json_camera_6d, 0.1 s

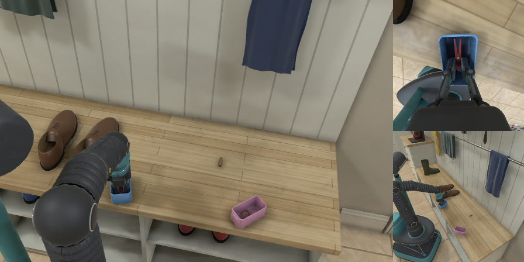R -235 173 1272, -8 57 82, 98 -10 16, 12. Camera 1072, 5 -70 -71
{"arm": {"position": [-0.235, 0.173, 1.272], "rotation": [-0.171, -0.813, 0.556, 0.982, -0.096, 0.161], "gripper": 0.012}}

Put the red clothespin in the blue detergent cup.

{"arm": {"position": [-0.234, 0.181, 1.279], "rotation": [-0.171, -0.815, 0.554, 0.982, -0.097, 0.161], "gripper": 0.006}}
